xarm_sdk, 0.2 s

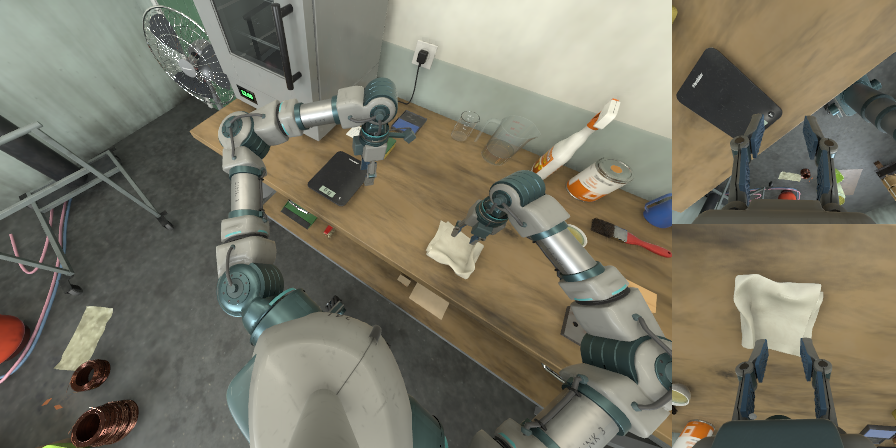R 520 -54 1011, 6 -3 -100, -21 98 -4, 39. L 461 262 1081, 0 0 -100, -65 -76 0, 48. Base. Camera 83 45 1590, 34 31 -89, 66 -75 0
right.set_servo_cartesian([520.3, -54.3, 1011.1, -177.6, 3.0, -167.8])
right.set_gripper_position(347)
left.set_servo_cartesian([461.3, 261.6, 1081.0, 180.0, -0.1, -40.2])
left.set_gripper_position(422)
base.move(0.0, 0.0, 0.0)

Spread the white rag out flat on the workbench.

right.set_servo_cartesian([536.6, -45.9, 1010.0, -178.9, 1.9, -181.8])
left.set_servo_cartesian([461.2, 261.4, 1081.0, 179.9, -0.1, -40.2])
base.move(0.0, -0.1, 0.0)
